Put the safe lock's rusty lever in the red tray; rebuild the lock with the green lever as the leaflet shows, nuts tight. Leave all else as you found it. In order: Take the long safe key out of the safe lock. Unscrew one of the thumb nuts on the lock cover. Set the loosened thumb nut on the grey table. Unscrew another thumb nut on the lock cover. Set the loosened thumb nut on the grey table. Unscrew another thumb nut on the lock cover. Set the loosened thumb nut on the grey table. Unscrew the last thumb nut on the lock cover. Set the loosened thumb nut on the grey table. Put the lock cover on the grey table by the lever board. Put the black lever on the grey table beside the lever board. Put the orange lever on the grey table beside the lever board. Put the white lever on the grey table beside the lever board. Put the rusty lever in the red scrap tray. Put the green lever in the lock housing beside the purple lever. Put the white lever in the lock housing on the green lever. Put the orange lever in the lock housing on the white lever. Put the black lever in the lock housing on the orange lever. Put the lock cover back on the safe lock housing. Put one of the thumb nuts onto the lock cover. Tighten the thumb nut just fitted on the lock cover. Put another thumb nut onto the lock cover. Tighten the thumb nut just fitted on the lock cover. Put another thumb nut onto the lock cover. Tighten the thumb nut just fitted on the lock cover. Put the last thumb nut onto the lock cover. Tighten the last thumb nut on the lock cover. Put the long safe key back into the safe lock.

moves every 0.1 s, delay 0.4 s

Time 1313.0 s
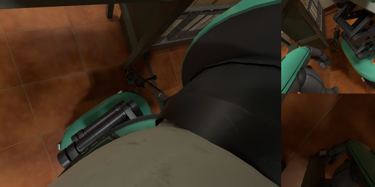C570 R555712304469551580516586452034t515522624i524571625m506571626r490540566l478539559e568590244 L430566218510598485418499442049t515485624i524421625m507421625r490460566l479461559e420499135 E460562

R499500500t500498500i500501500m500502500e506500503
R492501496498501500500t500492500i500507500m500507500e496501498
R484502492497501501500
R486502493497501501500
R494501498e498501500
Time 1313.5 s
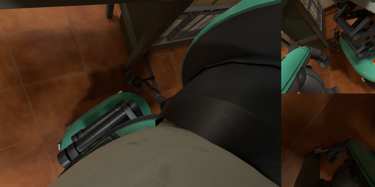C570 R552712303469552579515585450044t515518624i524577625m506577626r490540566l478539559e567590243 L430566218510598485418499442049t515485624i524421625m507421625r490460566l479461559e420499135 E460562

R498500500m500501500e503500503
R495502501498500500500t501494500i500506500m500506500e497501504
R488504504495500500500t501499500i500501500m500501500e488503506
R484506506492499499500t500494500i500505500m500505500e486505511
R484507507492499499500t500498500i500501500m500501500e487505515
